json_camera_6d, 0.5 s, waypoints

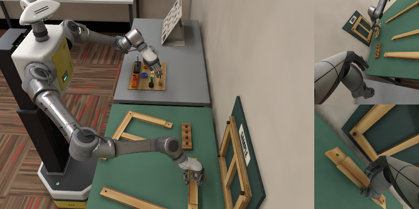R 164 351 1182, 3 90 43, 99 2 -11, 35, tips 14 24 134, 26 76 136, 7 76 135, -11 47 60. L -14 -189 1529, 30 65 70, -59 -45 67, 64, tips 12 -11 134, 26 -91 136, 7 -90 135, -11 -43 71. Base. Camera 1137, 1 -72 -69
{"right": {"position": [0.164, 0.351, 1.182], "rotation": [0.110, -0.434, 0.894, 0.994, 0.023, -0.111], "gripper": 0.035, "thumb": [0.014, 0.024, 0.134], "index": [0.026, 0.076, 0.136], "middle": [0.007, 0.076, 0.135], "ring": [-0.011, 0.047, 0.060]}, "left": {"position": [-0.014, -0.189, 1.529], "rotation": [-0.750, 0.615, -0.245, -0.590, -0.454, 0.668], "gripper": 0.064, "thumb": [0.012, -0.011, 0.134], "index": [0.026, -0.091, 0.136], "middle": [0.007, -0.090, 0.135], "ring": [-0.011, -0.043, 0.071]}, "base": [0.000, 0.000, 0.000]}

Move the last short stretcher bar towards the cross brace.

{"right": {"position": [0.164, 0.350, 1.183], "rotation": [0.110, -0.431, 0.895, 0.993, 0.022, -0.112], "gripper": 0.020, "thumb": [0.014, 0.036, 0.131], "index": [0.025, 0.070, 0.134], "middle": [0.007, 0.070, 0.133], "ring": [-0.011, 0.047, 0.060]}, "left": {"position": [-0.015, -0.189, 1.529], "rotation": [-0.750, 0.614, -0.245, -0.590, -0.453, 0.668], "gripper": 0.063, "thumb": [0.012, -0.011, 0.134], "index": [0.026, -0.091, 0.136], "middle": [0.007, -0.091, 0.135], "ring": [-0.011, -0.044, 0.071]}, "base": [0.000, 0.000, 0.000]}
